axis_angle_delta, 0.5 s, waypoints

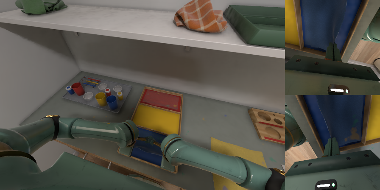R 267 -49 43, 10 0 -99, 99 0 10, 2. L 267 123 45, 10 0 -99, -99 0 -10, 2. Base. Head 17 49. Camera 126 23 616, 63 19 -75, 29 -96 0

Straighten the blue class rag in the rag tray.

right position: -1.3 0.0 -1.3; rotation: 0.20 0.98 -0.01 0.9; gripper: 0.0
left position: -1.5 0.0 -1.4; rotation: -0.22 0.98 -0.03 0.8; gripper: 0.0
base: 0.0 0.0 0.0
head: -0.2 0.0
